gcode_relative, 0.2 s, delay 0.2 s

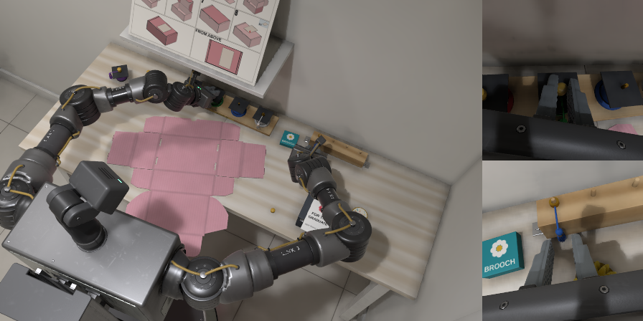R 688 -379 811, 76 -6 -64, -7 -100 0, 25. L 757 23 855, 75 -27 -61, -34 -94 0, 14. Camera -146 -412 2138, 46 16 -87, 38 -93 3

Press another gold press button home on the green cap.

T1 G91 G1 X0.0 Y-0.1 Z0.0
T2 G91 G1 X-0.4 Y-1.0 Z0.1 A0.0 B0.0 C0.0 S0.0
